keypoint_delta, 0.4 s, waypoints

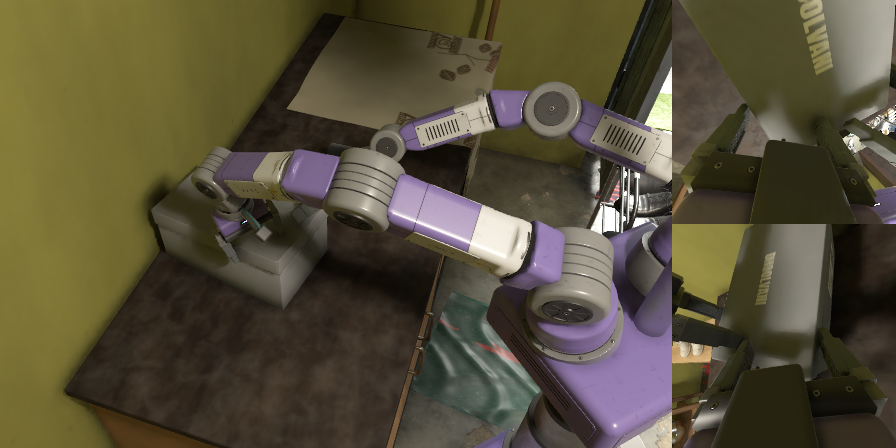R -63 921 897, -76 65 -10, 19 37 91, 94. L -156 922 795, 18 97 17, 86 -24 45, 94. Camera 1082, 0 74 67, 100 0 0

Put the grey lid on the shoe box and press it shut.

R498513490500499499495495502 L504518496504492510503500516
